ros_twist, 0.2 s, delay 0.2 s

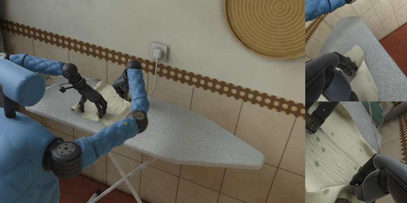R 724 -156 908, 31 -18 -93, 9 98 -15, 0, tips 15 43 122, 24 55 126, 6 49 123, -13 48 121. L 537 -85 896, 4 1 -100, -17 98 0, 78, tips 16 0 123, 28 -95 125, 6 -94 124, -17 -94 121. Camera -645 -861 1930, 77 31 -56, 42 -91 7

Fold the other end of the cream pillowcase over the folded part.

right_twist: {linear: {x: -0.001, y: 0.005, z: -0.003}, angular: {x: 0.00, y: 0.00, z: 0.00}}
right_gripper: {position: 0.000}
right_thumb: {thumb_x: 0.000, thumb_y: 0.000, thumb_z: 0.000}
right_index: {index_x: 0.000, index_y: 0.000, index_z: 0.000}
right_middle: {middle_x: 0.000, middle_y: 0.000, middle_z: 0.000}
right_ring: {ring_x: 0.000, ring_y: 0.000, ring_z: 0.000}
left_twist: {linear: {x: 0.000, y: 0.000, z: 0.000}, angular: {x: 0.00, y: 0.00, z: 0.00}}
left_gripper: {position: 0.078}
left_thumb: {thumb_x: 0.000, thumb_y: 0.000, thumb_z: 0.000}
left_index: {index_x: 0.000, index_y: 0.000, index_z: 0.000}
left_middle: {middle_x: 0.000, middle_y: 0.000, middle_z: 0.000}
left_ring: {ring_x: 0.000, ring_y: 0.000, ring_z: 0.000}
